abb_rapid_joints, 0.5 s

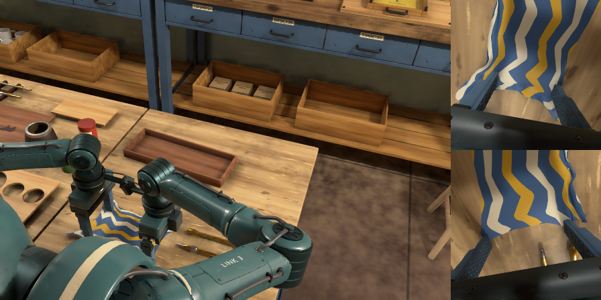R joints 65 32 -86 102 68 -86 -19, 418 -100 13, 0 0 -100, 100 -1 0, 107. L joints 58 25 -75 96 61 -93 -24, 432 73 13, 0 0 -100, -100 1 0, 80. Torso joints 387. Base. Camera -148 -415 816, 74 23 -63, 33 -94 4
T_ROB_R: MoveAbsJ [65.5,31.6,-85.6,101.7,68.0,-85.8,-19.5], vmax, fine, tool0;
T_ROB_R: g_MoveTo 107.5;
T_ROB_L: MoveAbsJ [58.0,24.9,-75.0,96.3,61.3,-93.3,-24.0], vmax, fine, tool0;
T_ROB_L: g_MoveTo 79.7;
Set_torso [386.9];
Set_base [0.0,0.0,0.0];

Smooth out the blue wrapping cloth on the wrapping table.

T_ROB_R: MoveAbsJ [65.1,31.3,-86.1,100.9,67.7,-85.6,-19.8], vmax, fine, tool0;
T_ROB_R: g_MoveTo 107.8;
T_ROB_L: MoveAbsJ [57.4,25.6,-75.4,96.1,61.2,-93.1,-24.3], vmax, fine, tool0;
T_ROB_L: g_MoveTo 86.0;
Set_torso [385.9];
Set_base [0.0,-0.2,0.0];
